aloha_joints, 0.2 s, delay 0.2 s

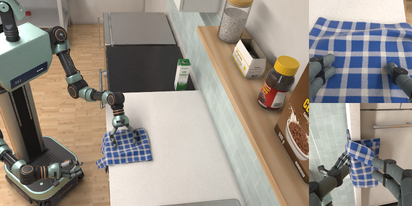R joints 14 14 80 90 -61 100, 616 -143 906, 54 83 -17, -9 -14 -99, 36, tips 0 -27 146, 12 26 146, -12 26 147. L joints 30 -6 85 17 -75 54, 698 107 930, 60 -38 -70, -60 -80 -8, 85, tips 0 52 145, 12 -50 147, -12 -50 147. Torso joints 700. Camera 1348 -702 2194, -38 62 -68, 80 59 9
[0.528, -0.108, 1.477, 0.294, -1.312, 0.938, 0.67, 0.000, 0.052, 0.145, 0.012, -0.050, 0.147, -0.012, -0.050, 0.147, 0.238, 0.244, 1.395, 1.574, -1.060, 1.741, 0.28, 0.000, -0.027, 0.146, 0.012, 0.026, 0.146, -0.012, 0.026, 0.147, 0.700]

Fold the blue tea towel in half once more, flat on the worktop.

[0.573, -0.065, 1.399, 0.336, -1.283, 0.925, 0.67, 0.000, 0.052, 0.146, 0.012, -0.050, 0.147, -0.012, -0.050, 0.147, 0.241, 0.243, 1.393, 1.573, -1.060, 1.742, 0.29, 0.000, -0.026, 0.145, 0.012, 0.026, 0.146, -0.012, 0.026, 0.147, 0.700]
